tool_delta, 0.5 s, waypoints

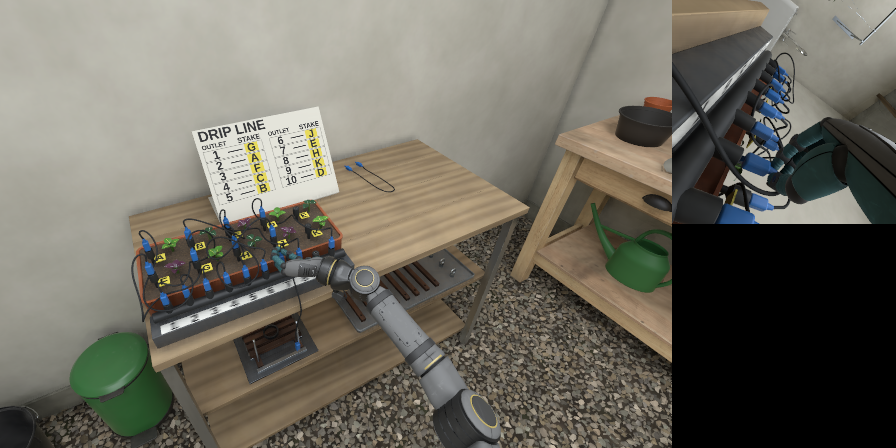R -129 587 619, -55 10 83, -82 -28 -51, 1, tips 13 34 103, 18 47 104, 4 48 105. Base. Camera 1544, 0 63 78, 100 0 0

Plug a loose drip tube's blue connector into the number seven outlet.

R509497501500500500499t503523489i498483493m501491496 B500500500
